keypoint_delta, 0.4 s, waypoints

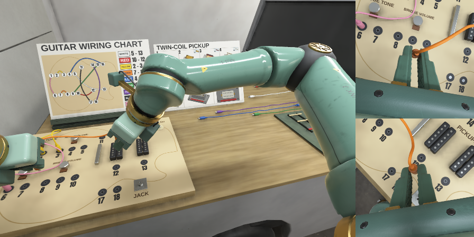R -135 280 311, -54 82 20, 35 -1 94, 10. L -303 283 247, -17 82 55, 96 0 29, 10. Base. Head -35 34. Camera 422, 0 56 83, 100 0 0

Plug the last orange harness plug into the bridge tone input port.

R501500500503499509496500491 L501500500490499497509499503 B532563466
